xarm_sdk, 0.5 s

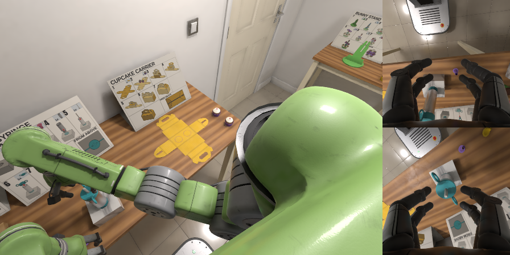R 488 71 227, 0 0 -100, 51 86 0, 56, tips 18 -36 146, 18 36 146, -18 37 146, -18 -36 146. L 312 157 180, 0 0 -100, 14 99 0, 56, tips 19 36 147, 18 -36 146, -18 -35 147, -18 36 147. Base. Camera 88 -49 820, 46 -42 -79, -67 -74 0
right.set_servo_cartesian([487.5, 70.7, 227.3, 179.9, -0.1, 149.3])
right.set_gripper_position(380)
right.move_thumb(18.4, -36.5, 146.5)
right.move_index(18.4, 35.9, 146.2)
right.move_middle(-18.4, 36.7, 146.2)
right.move_ring(-18.4, -36.4, 146.2)
left.set_servo_cartesian([311.5, 156.6, 180.4, 180.0, 0.3, 171.9])
left.set_gripper_position(376)
left.move_thumb(18.8, 35.8, 146.5)
left.move_index(18.4, -36.0, 146.4)
left.move_middle(-18.4, -35.4, 146.6)
left.move_ring(-18.4, 35.7, 146.5)
base.move(0.0, 0.0, 0.0)

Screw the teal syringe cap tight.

right.set_servo_cartesian([488.2, 70.4, 227.9, 180.0, 0.1, 213.3])
right.set_gripper_position(382)
right.move_thumb(18.4, -36.9, 146.2)
right.move_index(18.4, 36.9, 146.2)
right.move_middle(-18.4, 36.8, 146.2)
right.move_ring(-18.4, -36.6, 146.1)
left.set_servo_cartesian([311.5, 156.5, 180.3, 180.0, 0.3, 171.9])
left.set_gripper_position(375)
left.move_thumb(19.0, 35.6, 146.7)
left.move_index(18.4, -36.1, 146.3)
left.move_middle(-18.4, -36.0, 146.1)
left.move_ring(-18.4, 35.5, 146.2)
base.move(0.0, 0.2, 0.0)
